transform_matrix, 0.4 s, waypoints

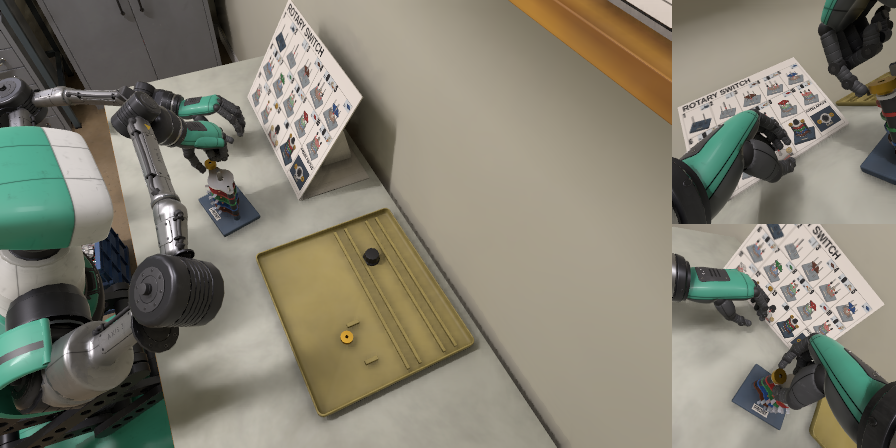R 486 106 132, 0 0 -100, 97 25 0, 16, tips 12 24 124, 19 66 125, 7 45 70, -10 42 62, -22 41 56. L 569 224 78, 50 -43 -75, -75 22 -63, 20, tips 15 -30 124, 21 -64 125, 4 -65 125, -12 -65 122, -27 -67 109. Base. Camera 432 -577 806, 27 51 -82, 89 -45 2
right matrix: -0.253 0.968 0.000 0.486 0.968 0.253 -0.001 0.106 -0.001 0.000 -1.000 0.132; gripper: 0.016; thumb: 0.012 0.024 0.124; index: 0.019 0.066 0.125; middle: 0.007 0.045 0.070; ring: -0.010 0.042 0.062; little: -0.022 0.041 0.056
left matrix: -0.433 -0.747 0.504 0.569 -0.876 0.217 -0.431 0.224 0.213 -0.628 -0.749 0.078; gripper: 0.020; thumb: 0.015 -0.030 0.124; index: 0.021 -0.064 0.125; middle: 0.004 -0.065 0.125; ring: -0.012 -0.065 0.122; little: -0.027 -0.067 0.109
base: 0.000 0.000 0.000

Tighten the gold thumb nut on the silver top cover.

right matrix: -0.252 0.968 0.000 0.486 0.968 0.252 -0.001 0.106 -0.001 -0.001 -1.000 0.131; gripper: 0.001; thumb: 0.002 0.036 0.125; index: 0.028 0.055 0.125; little: -0.021 0.041 0.056
left matrix: -0.433 -0.747 0.503 0.569 -0.876 0.217 -0.431 0.224 0.213 -0.628 -0.749 0.078; thumb: 0.015 -0.029 0.124; middle: 0.004 -0.064 0.125
